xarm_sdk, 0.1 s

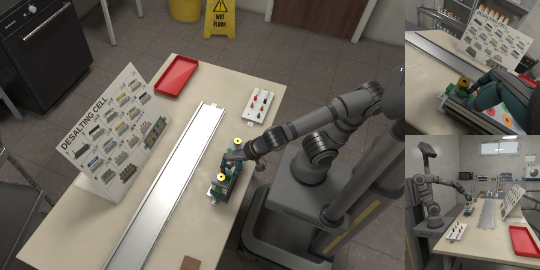R 321 243 108, 1 34 -94, 100 -3 1, 6, tips 13 26 104, 13 53 105, 5 37 62. Base. Camera 189 754 1033, 24 -54 -80, -92 -40 0
arm.set_servo_cartesian([321.0, 243.3, 107.7, 179.7, -20.0, 88.6])
arm.set_gripper_position(68)
arm.move_thumb(12.9, 25.7, 104.3)
arm.move_index(13.0, 52.7, 105.3)
arm.move_middle(5.3, 36.8, 62.3)
base.move(0.0, 0.0, 0.0)

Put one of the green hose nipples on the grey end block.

arm.set_servo_cartesian([321.0, 243.2, 107.3, 179.7, -20.0, 88.5])
arm.set_gripper_position(65)
arm.move_thumb(13.1, 25.1, 103.9)
arm.move_index(12.4, 52.7, 105.5)
arm.move_middle(6.0, 36.6, 62.5)
base.move(0.0, 0.1, 0.0)
